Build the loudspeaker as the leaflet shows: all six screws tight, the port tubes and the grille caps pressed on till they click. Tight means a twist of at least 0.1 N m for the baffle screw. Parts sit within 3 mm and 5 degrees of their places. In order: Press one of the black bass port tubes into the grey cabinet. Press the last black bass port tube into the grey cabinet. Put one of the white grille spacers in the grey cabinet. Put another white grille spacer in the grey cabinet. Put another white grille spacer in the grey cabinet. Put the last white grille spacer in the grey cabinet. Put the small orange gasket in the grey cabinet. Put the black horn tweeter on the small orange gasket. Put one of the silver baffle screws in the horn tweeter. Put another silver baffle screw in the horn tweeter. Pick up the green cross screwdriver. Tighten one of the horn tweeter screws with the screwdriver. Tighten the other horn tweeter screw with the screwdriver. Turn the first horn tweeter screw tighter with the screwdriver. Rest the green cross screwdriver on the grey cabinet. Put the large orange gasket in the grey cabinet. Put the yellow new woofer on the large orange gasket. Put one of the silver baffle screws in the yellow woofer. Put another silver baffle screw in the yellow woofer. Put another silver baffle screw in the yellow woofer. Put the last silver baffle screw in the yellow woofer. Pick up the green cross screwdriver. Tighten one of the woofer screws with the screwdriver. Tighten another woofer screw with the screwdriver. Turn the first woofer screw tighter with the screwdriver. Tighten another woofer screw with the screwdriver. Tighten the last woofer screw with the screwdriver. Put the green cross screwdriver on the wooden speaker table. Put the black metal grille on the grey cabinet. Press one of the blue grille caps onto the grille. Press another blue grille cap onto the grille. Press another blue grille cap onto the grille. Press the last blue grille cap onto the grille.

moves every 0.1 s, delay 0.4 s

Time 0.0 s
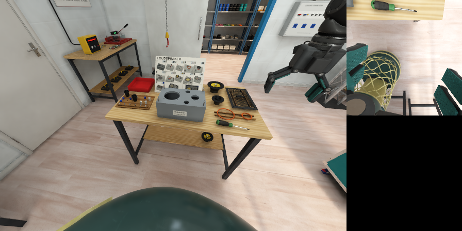C543 R601557339500600500590500456112e591453229 E526543

hold
R500498500
R500495500e500495500
R499489500e500489500
R499484500e500483501
R499480500e500480500
R500476500e499478499
R500474500e499478499
R499475500e500478499
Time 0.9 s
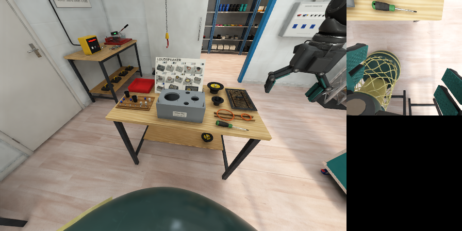C543 R601556339500600500590500456112e591454229 E526543

R499478500e500479500
R500479500e500479500
R500479500e500479500
R499479500e500479500
R499479500e500479500
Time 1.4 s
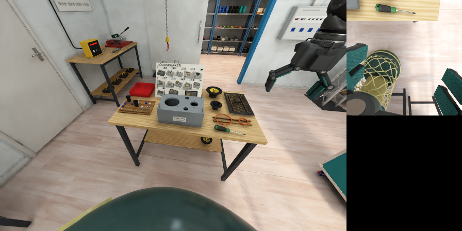C543 R601555339500600500590500456112e591454228 E526543

R500478500e500479500
R500480500e500479500
R500480500e500479500
R499479500e500479500
R499478500e500479500
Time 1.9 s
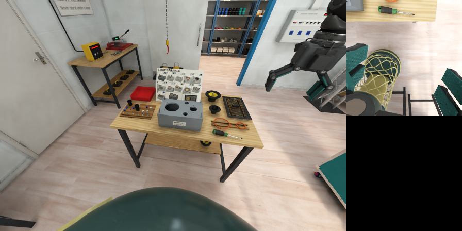C543 R601555339500600500590500456112e591453228 E526543

R499479500e500479500
R500479500e500479500
R500480500e500479501
R500480500e500479501
R499479500e500479500
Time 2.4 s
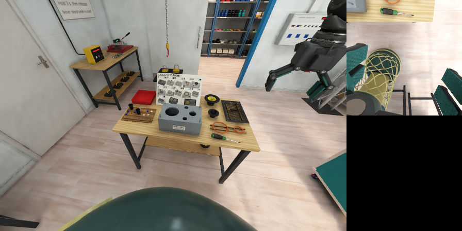C543 R601555339500600500590500456112e591454228 E526543

R499480500e500479500
R500484500e501480502
R500489500e501484502
hold
hold
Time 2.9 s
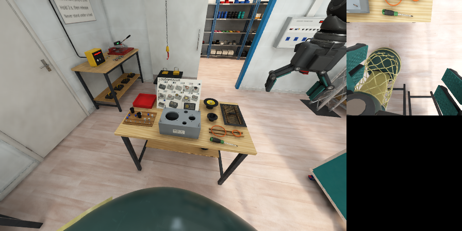C543 R601555339500600500590500456112e591454228 E526543

hold
hold
hold
hold
B500500504
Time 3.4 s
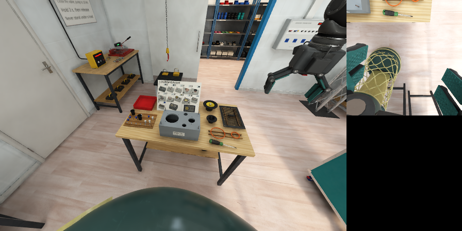C543 R601557339500600500590500456112e591453229 E526543

B500500512
B500500523
R498499502 B500500533
B500500543
B500500552
B500500560
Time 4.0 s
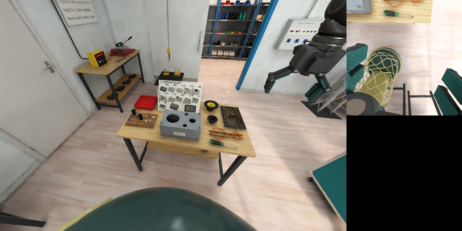C543 R601557339500600500590500456112e591453229 E526543

R499500501 B500500567
R498500501 B500500572
B500500576
B500500580
B500500582
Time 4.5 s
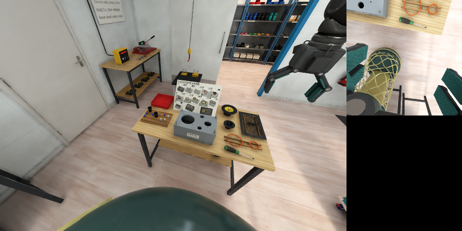C543 R601556340500600500590500456112e591453229 E526543

B500500581
B500500580
B500500578
B500500574
B500500568
